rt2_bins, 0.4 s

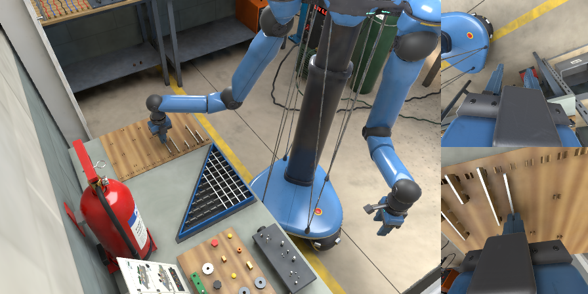R 257 -648 27, 0 0 -100, 77 -64 0, 3. L 419 301 77, 0 0 -100, 97 24 0, 46. Base. Camera 1119 -38 1154, -61 -23 -76, -34 94 -2

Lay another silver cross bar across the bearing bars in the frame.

0 128 128 149 128 128 128 255 128 128 128 128 128 128 129 128 128 128
